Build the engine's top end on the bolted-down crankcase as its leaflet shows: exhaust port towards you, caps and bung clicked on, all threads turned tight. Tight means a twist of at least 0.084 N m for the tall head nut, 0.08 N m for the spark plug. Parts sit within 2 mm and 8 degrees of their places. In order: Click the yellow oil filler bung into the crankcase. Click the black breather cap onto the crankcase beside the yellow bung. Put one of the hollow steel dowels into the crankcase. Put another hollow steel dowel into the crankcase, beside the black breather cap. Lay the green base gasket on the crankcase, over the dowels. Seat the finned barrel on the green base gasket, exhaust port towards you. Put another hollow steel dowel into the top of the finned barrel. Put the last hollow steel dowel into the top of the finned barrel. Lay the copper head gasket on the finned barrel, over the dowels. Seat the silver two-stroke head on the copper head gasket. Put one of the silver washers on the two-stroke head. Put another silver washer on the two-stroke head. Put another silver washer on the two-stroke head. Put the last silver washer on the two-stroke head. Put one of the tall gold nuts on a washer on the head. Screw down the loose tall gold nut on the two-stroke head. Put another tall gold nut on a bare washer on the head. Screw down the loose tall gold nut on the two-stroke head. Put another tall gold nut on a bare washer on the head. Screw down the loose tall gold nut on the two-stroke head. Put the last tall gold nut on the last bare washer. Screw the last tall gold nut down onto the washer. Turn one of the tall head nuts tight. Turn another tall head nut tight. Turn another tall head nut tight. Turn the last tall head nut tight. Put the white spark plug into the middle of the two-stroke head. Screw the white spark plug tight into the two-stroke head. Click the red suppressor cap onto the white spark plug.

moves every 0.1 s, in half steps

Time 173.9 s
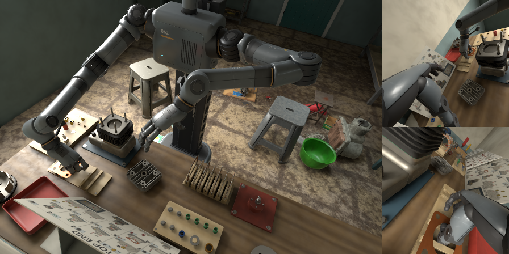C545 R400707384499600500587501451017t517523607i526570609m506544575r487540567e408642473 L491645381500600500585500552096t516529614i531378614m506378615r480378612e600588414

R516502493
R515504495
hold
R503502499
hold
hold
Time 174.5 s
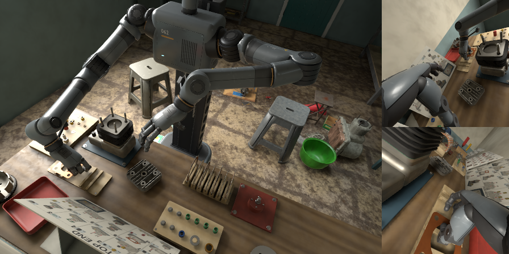C545 R403708383499600500587501451018t518523607i526570609m506544575r487540567e409642472 L491645381500600500585500552096t516529614i531378614m506378615r480378612e600588414

hold
Ri500495500
hold
Ri500495500
Ri500495500
Ri500495500
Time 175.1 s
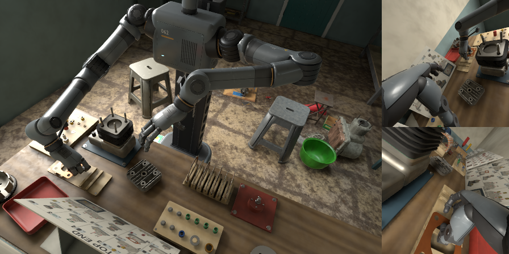C545 R403708383499600500587501451015t518523607i526564609m506544575r487540567e409642472 L491645381500600500585500552096t516529614i531378614m506378615r480378612e600588414

Ri500495500
Ri500495500
Ri500495500
Ri500495500
Ri500495500
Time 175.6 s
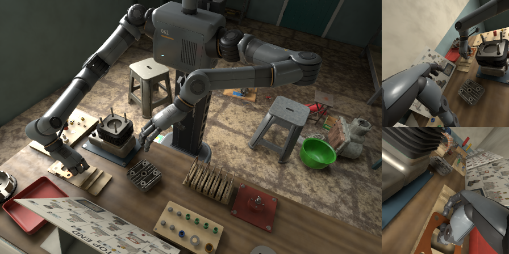C545 R403708383499600500587501451011t518523607i525556609m506544575r487540567e409642472 L491645381500600500585500552096t516529614i531378614m506378615r480378612e600588414

Ri500495500
Rt500501500i500499499
Rt500503500i500499498m500500499r500500499
Rt500504499i500499498m500500497r500500497
Rt500504499i500497498
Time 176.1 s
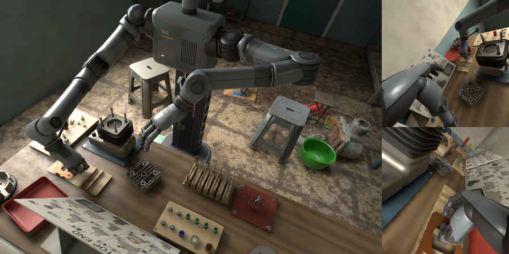C545 R403708383499600500587501451008t517525607i525554609m506544574r487540566e409642472 L491645381500600500585500552096t516529614i531378614m506378615r480378612e600588414

R500500500i500496498m500500497r500500497
Ri499495497m500500497r500500497
Rt500503499i499494497m500500497r500500497
Ri500493496m500500497r500500497
Rt501504499m500500497r500500497
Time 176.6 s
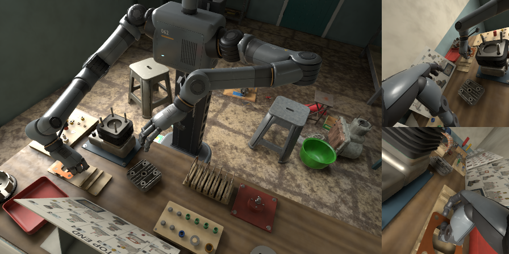C545 R403708383499600500587501451007t517526608i525555609m506544569r487540561e409642472 L491645381500600500585500552096t516529614i531378614m506378615r480378612e600588414

hold
Rt501503498m500500497r500501498
hold
R500498500
R500490500t500503498m500501498r500501499
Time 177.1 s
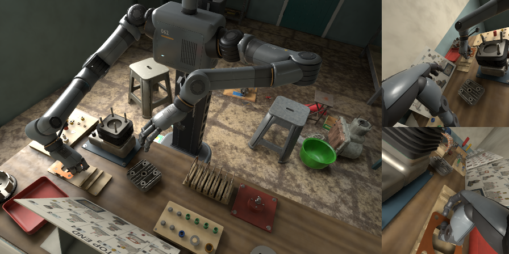C545 R403707383499600500587501451006t517527608i525555610m506544565r487541558e409642472 L491645381500600500585500552096t516529614i531378614m506378615r480378612e600588414

R499478502
R499466502
R500464500t501505497i499492496r500501499
R500470500t501503498i500495499
R499482502m500499502r500500501
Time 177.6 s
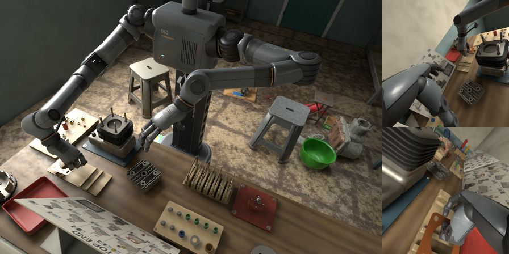C545 R403700383499600500587501451004t516528608i524553609m506545564r486543557e406642474 L491645381500600500585500552096t516529614i531378614m506378615r480378612e600588414

R499492502
Rm500499503r500499503
hold
hold
hold
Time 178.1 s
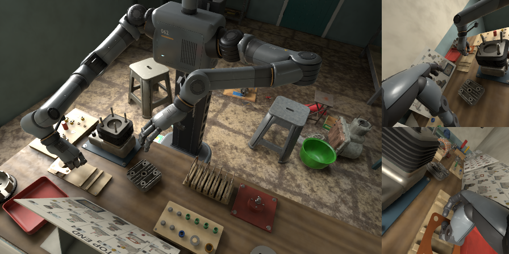C545 R403699383499600500587500451004t516528608i524553610m506544567r487542560e406642475 L491645381500600500585500552096t516529614i531378614m506378615r480378612e600588414

R503488499
R506472502500502500500
R508448507
R513428511
R515408512499502502500
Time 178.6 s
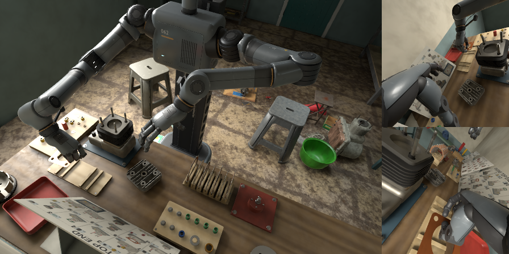C545 R404689384499600500587500450004t516528608i524553610m506544567r487542560e403641478 L491645381500600500585500552096t516529614i531378614m506378615r480378612e600588414

R518398514
R523400518501502503500
R529408520
R538422528
R552436538499502502500
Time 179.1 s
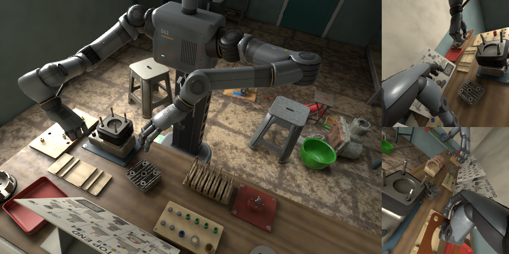C545 R413661390497600499586502449004t516528608i524553610m506544567r487542560e398638483 L491645381500600500585500552096t516529614i531378614m506378615r480378612e600588414

R567454548
R578466553501502503500
R583476557501504503500
R586480560501504503500
R585482557
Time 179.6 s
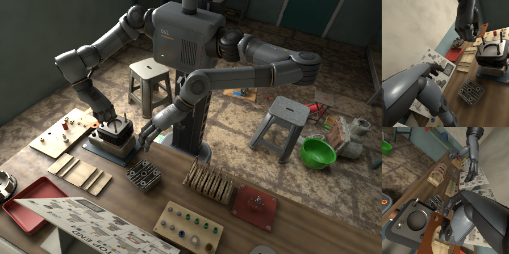C545 R433653403494600499584504446004t516528608i524553610m506544567r487542560e397643491 L491645381500600500585500552096t516529614i531378614m506378615r480378612e600588414

R576484552502502501500
R559492541
R541500527500502500500
R521510513500500500500
R507516505
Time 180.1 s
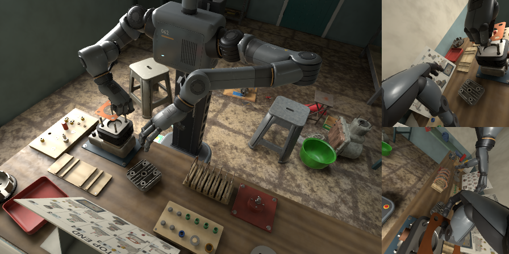C545 R448653413493600500583506445004t516528608i524553610m506544567r487542560e398646494 L491645381500600500585500552096t516529614i531378614m506378615r480378612e600588414

R500512500
R500504500
R500500500
hold
R500500500
R500506500
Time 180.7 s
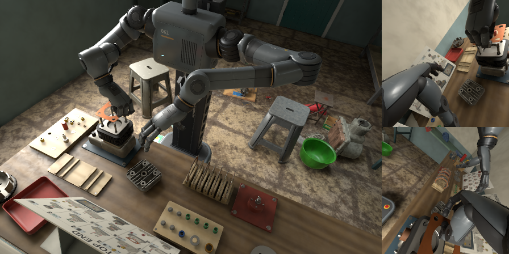C545 R448654413493600500584505445004t516528608i524553610m506544567r487542560e398646495 L491645381500600500585500552096t516529614i531378614m506378615r480378612e600588414

R500512500
R500516500498502499500
R500520500
R500520500
R500516500
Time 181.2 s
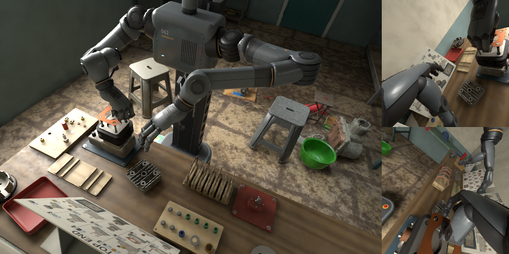C545 R448659412494600499583505444004t516528608i524553610m506544567r487542560e399648497 L491645381500600500585500552096t516529614i531378614m506378615r480378612e600588414

R500512500
R500510500
R500506500
hold
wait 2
R502504501
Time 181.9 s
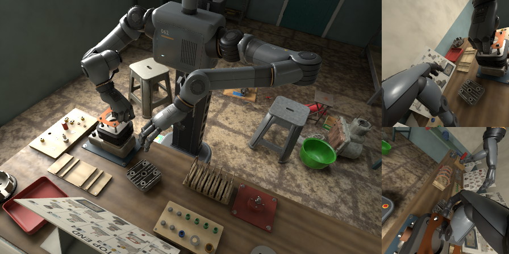C545 R448661412494600499583505445004t516528608i524553610m506544567r487542560e399649498 L491645381500600500585500552096t516529614i531378614m506378615r480378612e600588414

R502512501
R500518500
R500522500
R500524500
R500524500502500501500
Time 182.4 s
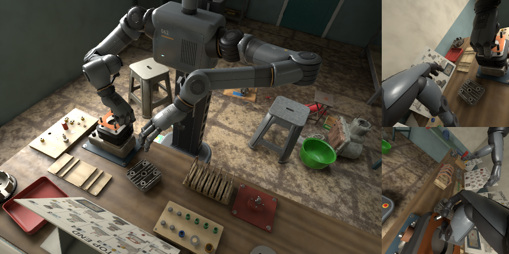C545 R448666412494600499583505445004t516528608i524553610m506544567r487542560e400650500 L491645381500600500585500552096t516529614i531378614m506378615r480378612e600588414

R500520500
R500514500
hold
hold
hold
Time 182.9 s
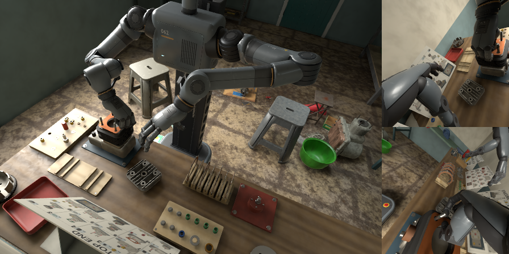C545 R448670412493600500583505445004t516528608i524553610m506544567r487542560e400651501 L491645381500600500585500552096t516529614i531378614m506378615r480378612e600588414

R499500502497500501500
R499502502496498500500
R499504502496498499500
hold
R500502500
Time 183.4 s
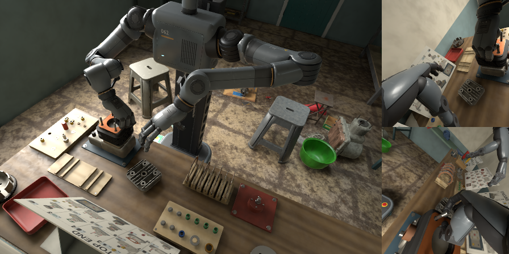C545 R448670413494600497584504445003t516528608i524553610m506544567r487542560e400651502 L491645381500600500585500552096t516529614i531378614m506378615r480378612e600588414

R501502498
R503502499
R502500501t501503499i499494497m500500501
R501500503
Rt501502499i499495498m500501500
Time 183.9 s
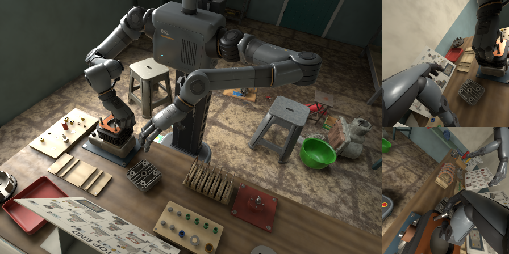C545 R448670412494600498584504445002t516529608i524552610m506544567r487542560e400651502 L491645381500600500585500552096t516529614i531378614m506378615r480378612e600588414

R499502504
Ri500495497
R497500501
R498500499
hold
R498500499
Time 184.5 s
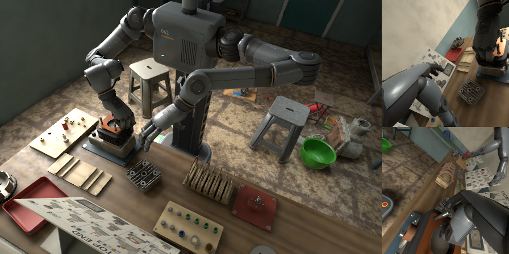C545 R448671413494600498584504445002t516530608i524552610m506545567r487542560e400651503 L491645381500600500585500552096t516529614i531378614m506378615r480378612e600588414

hold
R500500500
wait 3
R500496500
R500492500
Rm500499500
Ri500496497
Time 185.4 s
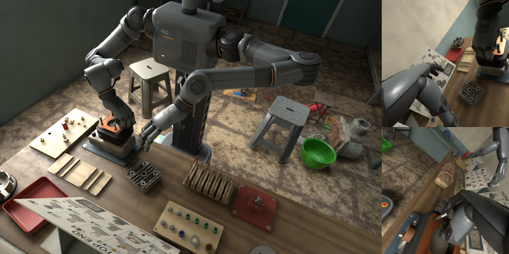C545 R448670412494600498584504445000t517531607i524550609m506545567r487542560e400651502 L491645381500600500585500552096t516529614i531378614m506378615r480378612e600588414

Rt501501499i500496497m500500499r500500499
R497498503
R497498501502500501500t500501500
R498500499507500503500m500500501r500500501
R501500498513500505500
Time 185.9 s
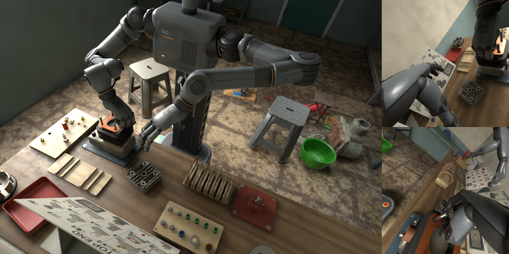C545 R448670412493600500583506445000t518532606i524550609m506545566r487542559e400651501 L491645381500600500585500552096t516529614i531378614m506378615r480378612e600588414

R499502497
R496502499504500501500t500502500i499494497
R497502501t500503500
R500502500
hold
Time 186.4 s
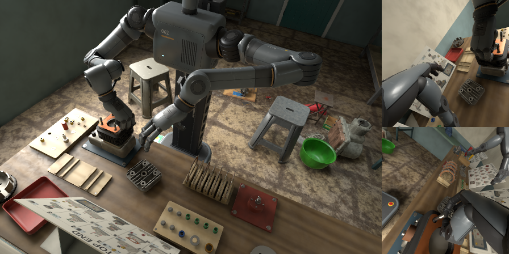C545 R448670412491600505583510445000t518534606i524549609m506544567r487542560e400650498 L491645381500600500585500552096t516529614i531378614m506378615r480378612e600588414

R499502502
hold
R499502504
R499502504
R497502503
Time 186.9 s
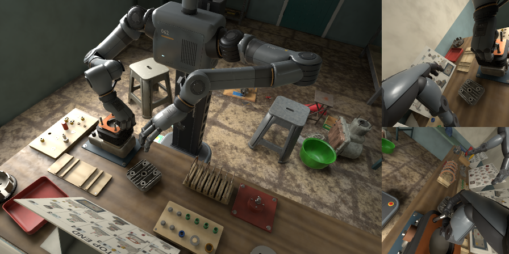C545 R448670412491600504583510445000t517534606i524549609m506544567r487542560e400650498 L491645381500600500585500552096t516529614i531378614m506378615r480378612e600588414

hold
R496502500
hold
R496500500
hold
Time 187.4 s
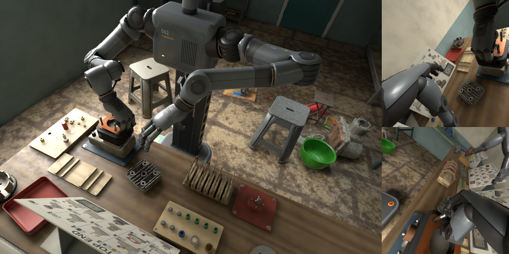C545 R448671412491600505583510446000t518534606i524549609m506544567r487542560e400650498 L491645381500600500585500552096t516529614i531378614m506378615r480378612e600588414

R497500501
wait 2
R497496501
R497492501
R497492501
hold
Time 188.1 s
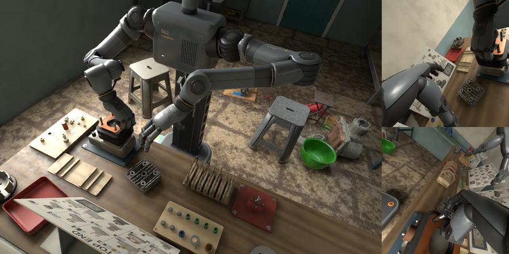C545 R448670412491600505583510446000t518534606i524549609m506544567r487542560e400650498 L491645381500600500585500552096t516529614i531378614m506378615r480378612e600588414

hold
hold
hold
hold
R498500499506498502500
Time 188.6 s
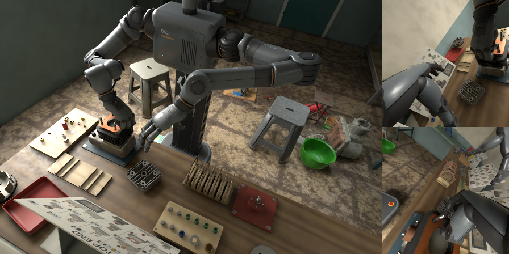C545 R448670412491600505583510445000t518534606i524549609m506544567r487542560e400650498 L491645381500600500585500552096t516529614i531378614m506378615r480378612e600588414

R501502498509496506500
R499502497507498505500
R498502499t500502500
R500502500
R500502500
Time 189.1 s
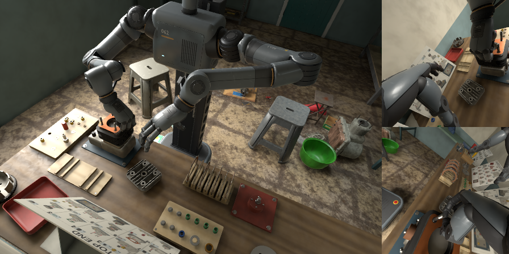C545 R448670412488599509584515447000t518535606i524548609m506544567r487542560e400648495 L491645381500600500585500552096t516529614i531378614m506378615r480378612e600588414

R500502500
R502502501
hold
R501500503
hold
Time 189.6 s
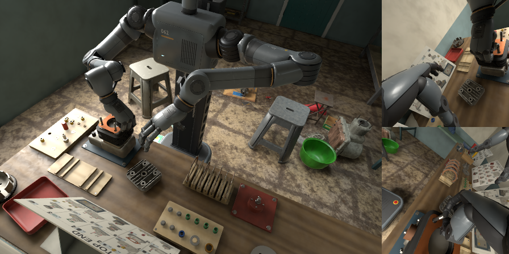C545 R448671412488599509584515447000t517535606i524548609m506544567r487542560e400649495 L491645381500600500585500552096t516529614i531378614m506378615r480378612e600588414

R497500501
hold
R497502501
R498502499
hold
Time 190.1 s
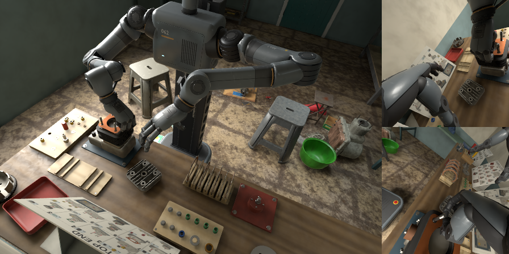C545 R448671412488599509584515447000t518535606i524548609m506544567r487542560e400649495 L491645381500600500585500552096t516529614i531378614m506378615r480378612e600588414

hold
hold
hold
R499494502
R499490502
hold
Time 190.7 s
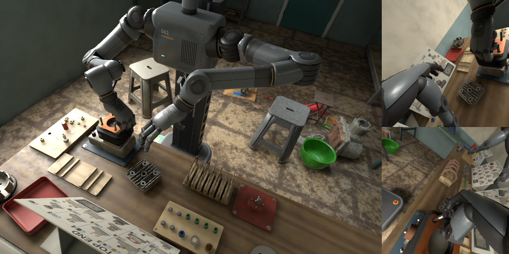C545 R448670412488599509584515447000t517535606i524548609m506544567r487542560e400648495 L491645381500600500585500552096t516529614i531378614m506378615r480378612e600588414

hold
hold
Rt500500501i500498497m500500501r500499501
R500500500t500494501i501508499m500499504r500499503
Rt500490502i502519501m500500506r500499505
Rt500487501i502523501m500500506r500499505
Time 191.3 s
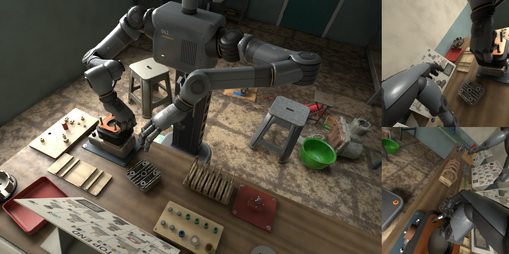C545 R448670412488599509584515447000t518533607i524552608m506544570r487541562e400648495 L491645381500600500585500552096t516529614i531378614m506378615r480378612e600588414

Rt500489502r500500504
Rt500493501r500500502
Rt500497500
hold
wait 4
R500492500
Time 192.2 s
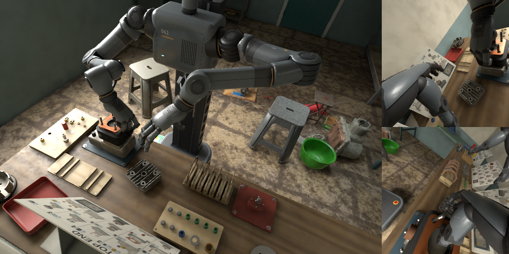C545 R448670412488599509584515447021t517521608i526572609m506544575r487540566e400648495 L491645381500600500585500552096t516529614i531378614m506378615r480378612e600588414

R500478500
R500462500
R500448500
R497442501
R492444503500502500500
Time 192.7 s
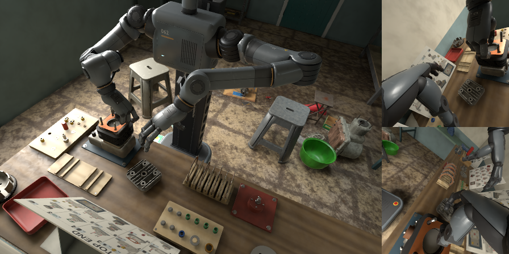C545 R448659412489599509584514447021t517521608i526572609m506544575r487540566e398645491 L491645381500600500585500552096t516529614i531378614m506378615r480378612e600588414

R474454507501508498500
R447470513499516497500
R418484521497526497500e482504555
R396488528495534496500
R387490530495536496500
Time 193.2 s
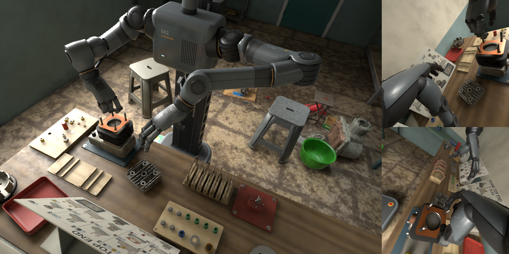C545 R431651416493599508572511432021t517521608i526572609m506544575r487540566e394644501 L491645381500600500585500552096t516529614i531378614m506378615r480378612e600588414

R384490531497536497500
R384492531497538497500
R385492530495538496500
R385490530494536498500e501502552
R383490529496538499500e504502545
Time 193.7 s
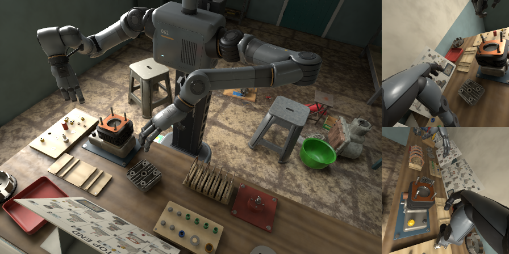C545 R400648425499600504545504411021t517521608i526572609m506544575r487540566e392643520 L491645381500600500585500552096t516529614i531378614m506378615r480378612e600589414

R392492528496536499500
R403492526496532500500
R425494522497524501500
R450496512497516501500
R474498505497508501500
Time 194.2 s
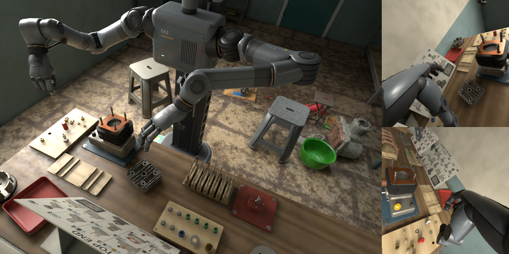C545 R376646432501600501520500402021t517521608i526572609m506544575r487540566e393643527 L491645381500600500585500552096t516529614i531378614m506378615r480378612e600588414

R491500501
hold
hold
hold
Rt503502501i500503502m500500501
Rt524514504i502520507m500499515r500499507
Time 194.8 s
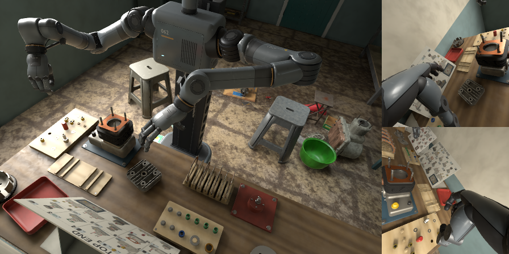C545 R375646432500600500519500402021t518521608i526573610m506544575r487540566e393643527 L491645381500600500585500552096t516529614i531378614m506378615r480378612e600588414

Rt544535497i504540506m500529545r500509533
Rt547554483i506558491m500581543r497550552
Rt525563468i505549482m500601514r492593531
Rt497553467i503529482m500578487r491594497
Ri501511489r494559477
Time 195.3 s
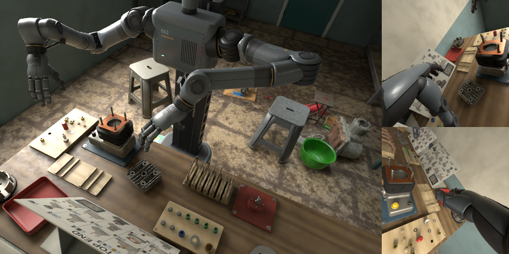C545 R375646432500600500519500402033t571589583i533639601m506639614r480622614e393643527 L491645381500600500585500552096t516529614i531378614m506378615r480378612e600588414

Rt490512493i500500499m500508494
Rt496495505i497478519m500480512r500497503
Rt495480512i494445530m500432515r504457521
Rt485466512i491415522m500404483r508412506
Rt473457504i493429508m500422456r507410467
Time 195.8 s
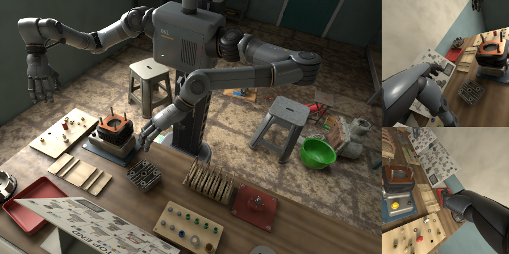C545 R375646432500600500519500402000t557591583i529607623m506602625r481617615e393643527 L491645381500600500585500552096t516529614i531378614m506378615r480378612e600588414

Rt469460496i496458497m500463454r504442451
Rt478474493i499487497m500492477
Rt488487494i500498499m500499492r500497488
Rt491495496i500503501r500499494
R506502500t491496495r500500496
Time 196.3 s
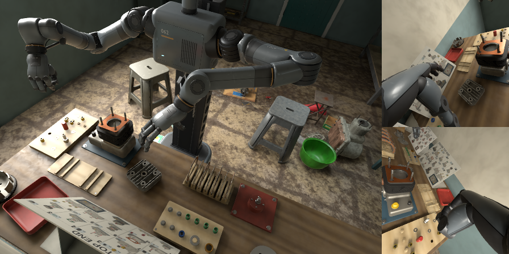C545 R375646432500600500519500402000t535548587i523537619m506544575r487540570e393643527 L491645381500600500585500552096t516529614i531378614m506378615r480378612e600588414

R516506502496498499500t491496496
R533514503488494497500t492497495i501508504
R553520502480490496500t492496496i501509504
R570526502474488494500t492496495i501510504
R579532501473488491500t492496496
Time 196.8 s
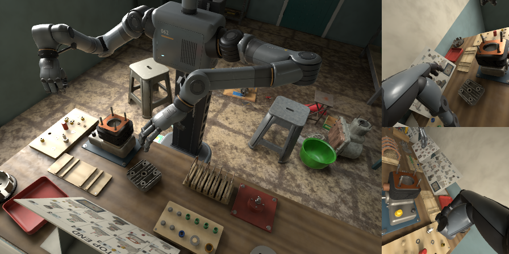C545 R387650431503599487525486404000t535547586i522534617m506544575r487540567e400651533 L491645381500600500585500552096t516529614i531378614m506378615r480378612e600588414

R581534502473486491500t493496495
R581534502471484491500t493497497i501511505
R581534502472486489500t498498497i500503502
R582534500472486489500t498500498i500501501
R572530498476486490500t497501498i500499500
